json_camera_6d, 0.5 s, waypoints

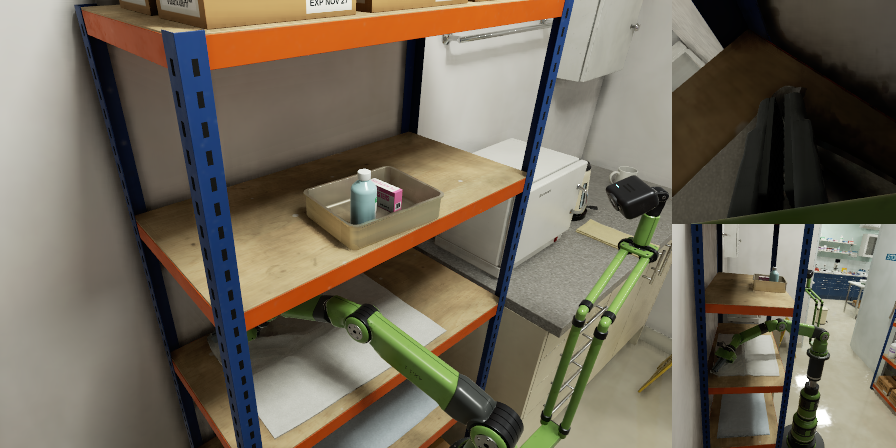R -339 314 1266, -87 44 22, -4 -51 86, 4. Camera 1875, -1 -86 -50
{"arm": {"position": [-0.339, 0.314, 1.266], "rotation": [-0.491, -0.742, -0.456, -0.036, -0.506, 0.862], "gripper": 0.004}}

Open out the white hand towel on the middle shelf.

{"arm": {"position": [-0.338, 0.317, 1.263], "rotation": [-0.491, -0.740, -0.459, -0.047, -0.503, 0.863], "gripper": 0.030}}
